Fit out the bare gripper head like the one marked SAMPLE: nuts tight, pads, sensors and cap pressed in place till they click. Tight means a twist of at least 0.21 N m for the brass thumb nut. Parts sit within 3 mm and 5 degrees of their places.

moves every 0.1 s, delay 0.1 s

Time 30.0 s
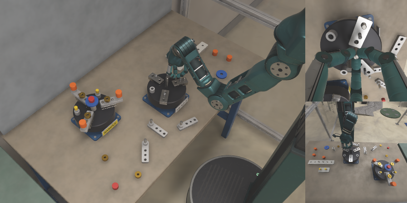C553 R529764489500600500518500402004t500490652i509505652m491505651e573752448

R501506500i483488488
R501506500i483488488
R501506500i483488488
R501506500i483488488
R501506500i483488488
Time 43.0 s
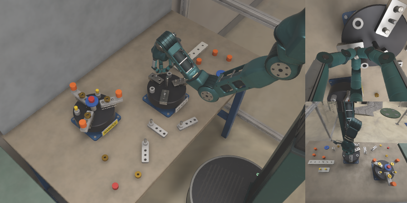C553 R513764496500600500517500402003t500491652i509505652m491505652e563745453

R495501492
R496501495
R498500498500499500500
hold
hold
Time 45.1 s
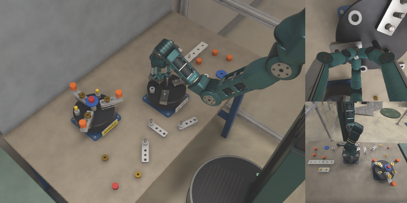C553 R511771493500600499519499402003t500491652i509505652m491505652e565747450

R500502500
R500502500
R500502500
R500502500
R500502500
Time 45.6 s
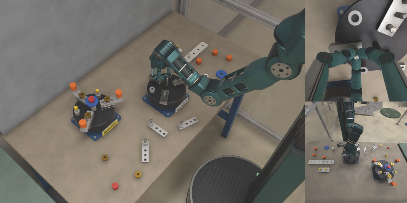C553 R511772493500600499519499402003t500491652i509505651m491505652e565747450

R500502500
R500502500
R500502500
hold
R501501500
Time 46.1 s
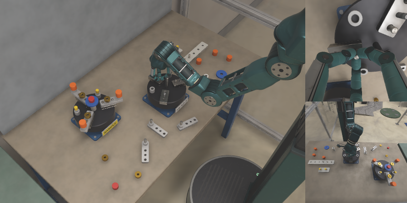C553 R511773493500600499519499402003t500491652i509505651m491505652e566748449

hold
hold
Rt500518490i477488483m523486483
Rt500509496i488494493m512493493
Rt500499500i500500501m501500500
R500500500i501500500m499500500
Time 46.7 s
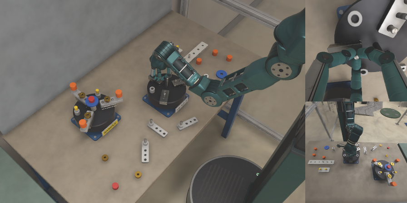C553 R511773493500600499519499402004t500490652i509505652m491505652e566748449

Rt500499499i501501499m499501499
Rt500499499i501501499m499501499
Rt500497499i502501499m498501499
Rt500496500i503502500m497502500
Ri502501500
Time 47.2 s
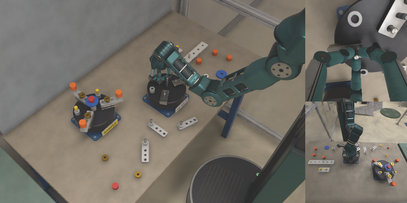C553 R511774493500600499518499402010t500487651i512507652m488507652e566748449

Rt500498501i502501501
Rt500499501
Rt500499501
hold
Rm499500501
hold
Ri501500500
R500498500
R500494500
R499490500
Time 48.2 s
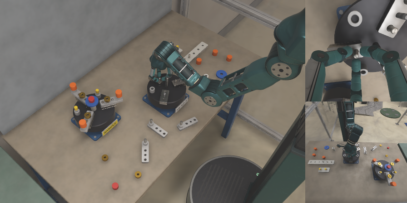C553 R511773493500600499519499402018t500483653i515508652m485509653e566748449

R500487499
R501483499
R503478500500501500500
R507481509
R514491521500502500500
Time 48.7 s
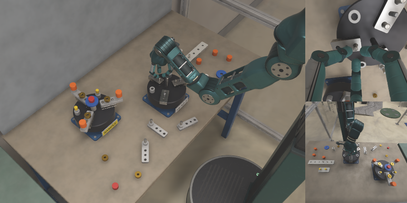C553 R512765493500600500518500402018t500483653i515509652m485509653e563746451

R520499529500503500500
R522501532500504500500
R521502532500504500500
R520503531500504500500
R520504531501504500500
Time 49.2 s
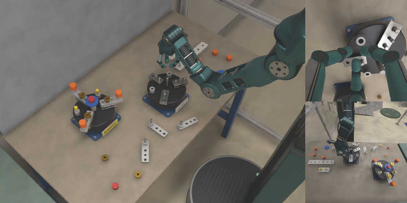C553 R521763507500600499513499401018t500483653i515509652m485509653e566745458

R520505530501504500500
R520506530500503500500
R521509530500503500500
R521512529501503500500
R521515528501504500500
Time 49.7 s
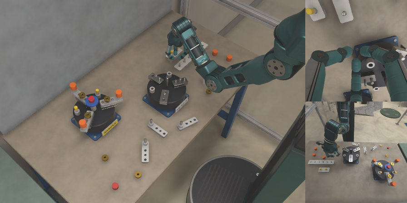C553 R532767523500600499506499400018t500483653i515509652m485509653e571744465

R520516527
R519516527500503500500
R519515528501504500500
R519515528501504500500
R520515527501503500500
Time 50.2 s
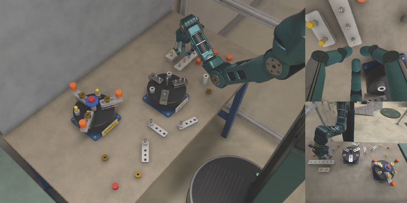C553 R542775538500600500500500400018t500483653i515509652m485509653e577743471

R520515527501503500500
R517516524
R513516518500502500500
R508515511
R503514505501501501500
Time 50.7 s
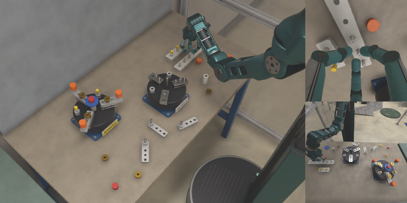C553 R551783551500600500495500400018t500483653i515509652m485509653e581741477

R500513501
R500511500
R500507500
hold
hold
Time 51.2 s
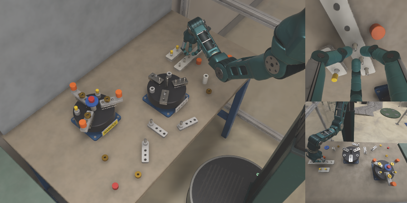C553 R552789552499600500494500400018t500483653i515509652m485509653e582742477

hold
R499503501
R499506502
R499509502
R500511501
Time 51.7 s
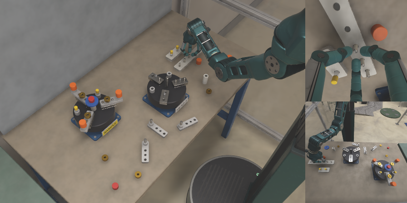C553 R552791553499600500494500400018t500483653i515509652m485509653e582741477

R500511500
R500509500
hold
R500501500
hold
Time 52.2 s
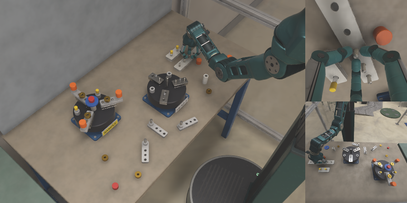C553 R552795553499600501494500400018t500483653i515509652m485509653e582741477

hold
Rt500506500i496498500m505497500
hold
Rt500506500i496498500m505497500
Rt500506500i496497500m506497500
Rt500502500i495497500m506497500
Rt500508495i490494494m510494493
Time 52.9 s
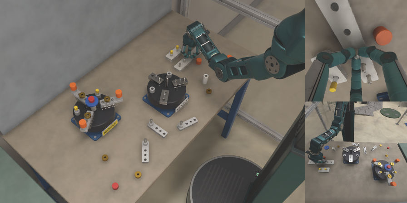C553 R552795553499600501494500400007t500490653i512507653m489506654e582742477

Rt500515490i481489486m520489485
Rt500522486i474485479m527485478
Rt500520487
Rt500519488
hold
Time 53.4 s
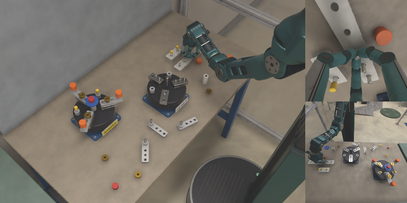C553 R552795553499600500494500400003t500492652i510506652m491505652e582742477

hold
R500497500
R500494500
R500489500
R500486500
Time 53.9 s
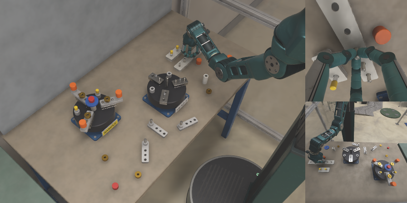C553 R552794553499600500494500400003t500492651i510506652m491505652e582742477

R499481499
R496478498500499499500
R490476492500496499500
R484477485499493500500
R479480480499492500500
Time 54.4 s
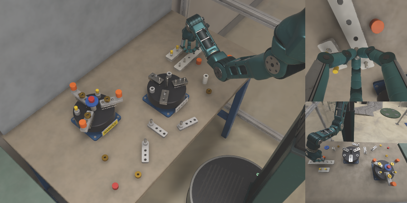C553 R549783551500600501498501400003t500492651i510506652m491505652e580741477

R475483478500491500500
R475485478500490500500
R476486478499490500500
R477486478499491500500
R478485479499491500500
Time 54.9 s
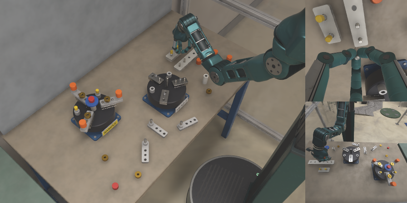C553 R537774539500600500515500401003t500492651i510506652m491505652e576742472

R478485478500491500500
R477486478500490500500
R476487477499490500500
R476486478499491500500
R476488477500491500500
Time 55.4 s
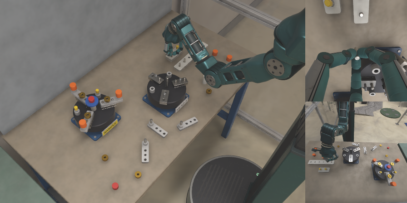C553 R525767527500600500532500405003t500492651i510506652m491505652e570741469

R477490475500490500500
R478494473500490500500
R478498472499490500500
R478501471499489500500
R479501472500490500500
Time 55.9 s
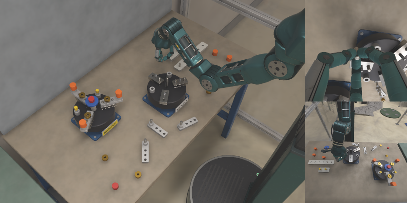C553 R513764513500600500549500413003t500492651i510506652m491505652e565741463

R481500476500491500500
R484500480500492500500t500518489i475486481m526486479
R488500484499494500500
R491501487499496500500
R494500490500497500500
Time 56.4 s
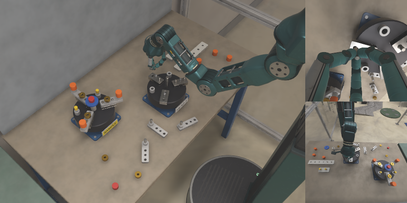C553 R504764502501600500560499420003t500492652i510506652m491505652e561742458

R496500493500498500500
R498500496
hold
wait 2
R500501501
R500503501499499500500
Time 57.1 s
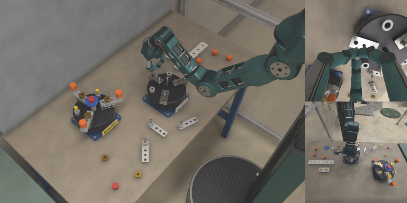C553 R503764500501600499562499422003t500492652i510506652m491505652e561742457

R499505501498499500500
R499506502
R500506502499501499500
R500506501
R500506500499500500500
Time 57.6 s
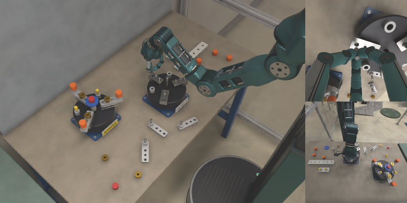C553 R502767500501600497563497422003t500492652i510506652m491505652e561742457

R500506500
R500506500
R500506500t500518490m526486480
R500505500m527486480
R499503501i474486480m527486479
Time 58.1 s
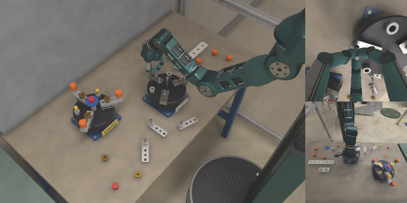C553 R502770500501600496563496422003t500492652i510506652m491505652e562742457

R499502501i474486480m527486479
R500502500i474486480m527486479
Ri474486480m527486479
R500501500i474486480m527486479
R500502500i474486480m527486479
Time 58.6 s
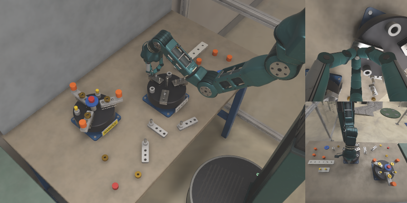C553 R502771501501600496563496422003t500492652i510506652m491505652e562743457

R500503500i474486480m527486479
R500503500i474486480m527486479
R499503500i475486480m527486479
R499504500m527486479
R500505500i475487481m527486479
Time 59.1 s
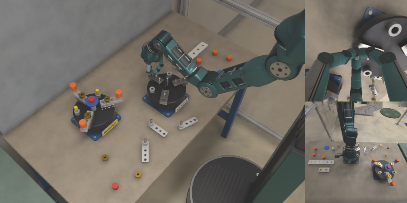C553 R502772500501600496563496422003t500492652i510506652m491505652e562743457

R500503500i475487481m527486479
R500502500i475487481m527486479
Ri475487481m527486479
R500501501i475487481m527486479
Ri475487481m527486479
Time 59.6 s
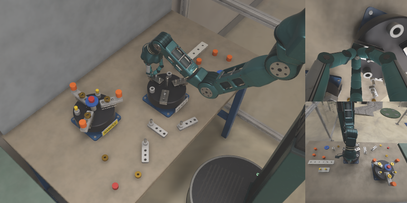C553 R502773500501600496563496422003t500492652i510506651m491505652e563743456

Ri475487481m527486479
R500500500i475487481m527486479
Rt500513493i481490488m520490487
Rt500504498i494497497m506497497
Rt500499500i501500500m499500500
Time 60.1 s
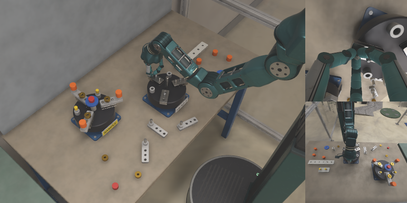C553 R502774500501600496563496422004t500491652i510506652m491505652e563743456

Rt500499500
Rt500498499i501501499m499501499
Rt500498499i501501499m499501499
Rt500493500i505503500m495503500
Ri506503501m495503500
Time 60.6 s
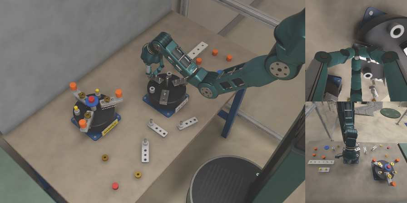C553 R502774501501600496563496422010t500488652i512507651m488507652e563743456

Ri504502501
Ri500500501
hold
hold
R500499500
R500494500e500493500
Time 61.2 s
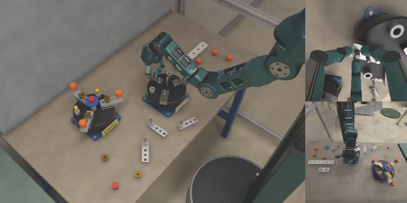C553 R502774500501600496563496422020t500482652i516509653m484509652e563743456

R500486500e500484500
R500479500e500478500
R501476500e499477501
R500475500e499477501
R500480500e500478500
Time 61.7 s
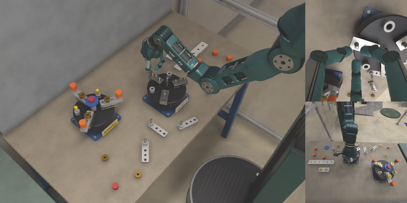C553 R502764501501600496563496422020t500482652i515509653m484509652e563736456

R500488500
hold
hold
hold
hold
hold
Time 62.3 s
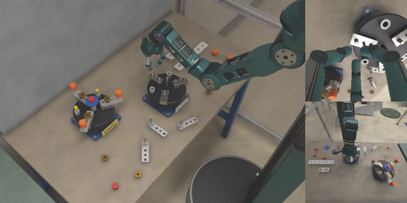C553 R502760501501600496563496422020t500482652i515509653m484509652e563730456

R501500502500501500500t500498500i501501500
R503501504500502500500
R506502507500503500500t500499500
R509502510500504500500
R513503514500506500500
R516504517500508499500
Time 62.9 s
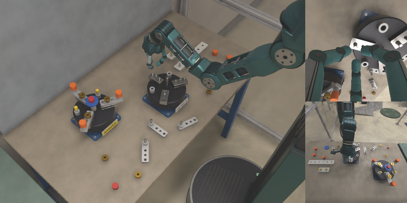C553 R505761503501600496559496420022t500481652i516510653m484509652e564730457

R520505521501510499500
R523505524501511500500
R525506525501511500500
R525505526501511500500
R524507526501511500500
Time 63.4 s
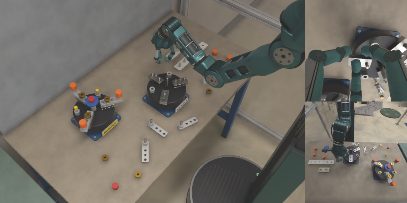C553 R515763515501600497544497410021t500481652i517510653m484509652e568731461

R524508525501511500500
R524511524501511499500
R523513524501510499500
R522516522501509500500
R522517521501508500500
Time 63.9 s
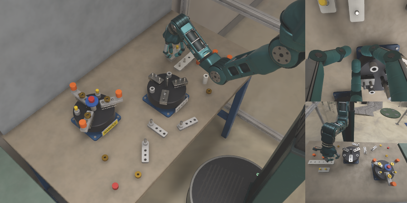C553 R528768528501600498526498403021t500481652i517510653m484509652e573732465

R522519520501508500500
R522519521501508500500
R522519521501508500500
R521519521501508500500
R518519518501507500500
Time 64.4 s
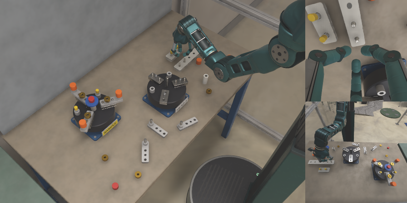C553 R539778539501600499511499401021t500481652i517510653m484509652e578732469

R513518513501505500500
R506515507
R502514502
R500511500
R500508500
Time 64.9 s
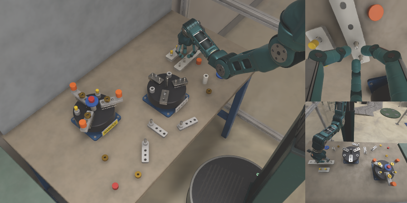C553 R545787545500600499504499400021t500481652i517510653m484509652e580731472

hold
R500501500
hold
hold
R500503499
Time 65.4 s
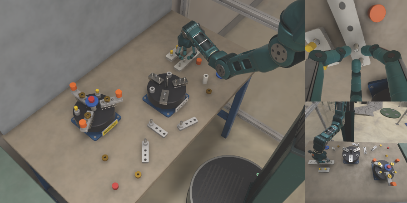C553 R545789545500600500504500400021t500481652i517510653m484509652e580731471

R500507499
R500511499
R500512499
R501511499
R501508499
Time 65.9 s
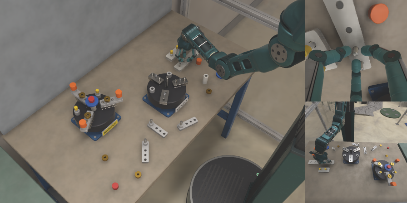C553 R545794545500600500504500400021t500481652i517510653m484509652e580731471

R500504500
hold
R500500500
hold
Rt500502500i497498499m502499500
Rt500505500i495497499m504498500
Ri495497500
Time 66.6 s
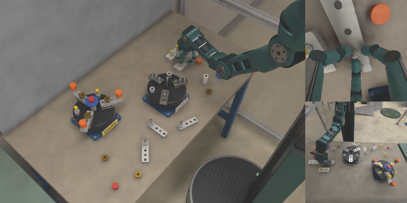C553 R545796545500600500504500400021t500481652i516509653m484509652e580731471

Rt500505500i496498500m504498500
Rt500505500i496498500m504498500
Rt500505500i495497500m504498500
Rt500503500m504497500
Rt500503498i496498497m504497497
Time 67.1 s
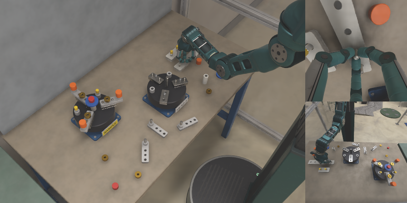C553 R545796545500600500504500400008t500488653i510506653m489506653e580731471

Rt500509495i489493492m512493492
Rt500515491i482490487m518489487
Rt500516491i481489487m519489487
hold
hold
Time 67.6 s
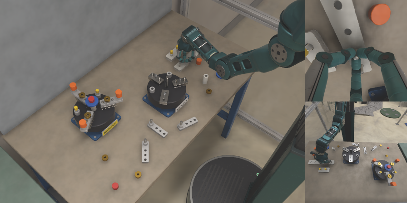C553 R545796545500600500504500400004t500490652i508505652m490506652e580731471

R500496500
R500492500
R500488500
R500485499
R500481498
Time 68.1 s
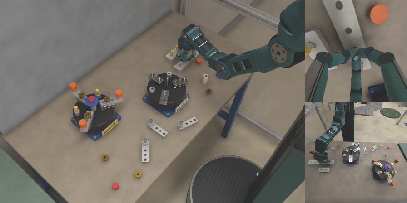C553 R545793545500600500504500400004t500490652i508505652m490506652e581732471

R500477494
R500474485
R499474476500499500500
R499476470
R499479467499498500500
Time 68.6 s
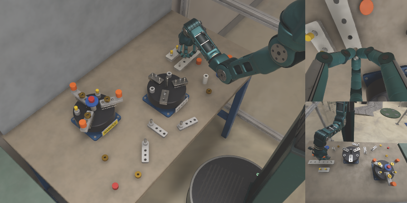C553 R545781539500600500504500400004t500490652i508505652m490506652e582735467

R499481467499498500500
R498482468
R499481468500498499500
R499480469
R498480469499498500500
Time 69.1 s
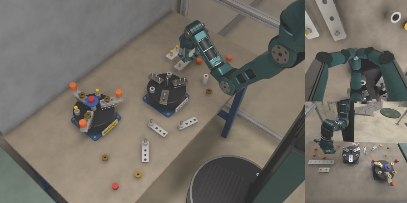C553 R545770522500600501507501400004t500490652i508505652m490506652e584740457

R498481468
R497483467499498500500
R494487466
R490492465499498500500
R487497465
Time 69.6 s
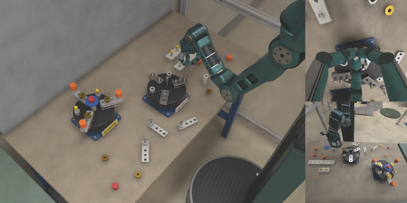C553 R543761505500600501510501401004t500490652i508505652m490506652e584742450

R487501464500498499500
R486502464
R485502465499498500500
R482502467499498500500
R478503470499498500500i483490488m518488487
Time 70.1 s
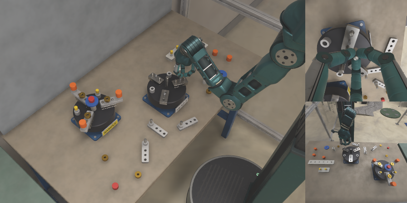C553 R536760486500600501513501401004t500490652i508505651m490506652e583744442

R473505475500498500500m518488487
R472506484500498500500m518488487
R474506493m518488487
R478504498499498501500m518488487
R483503499m518488487
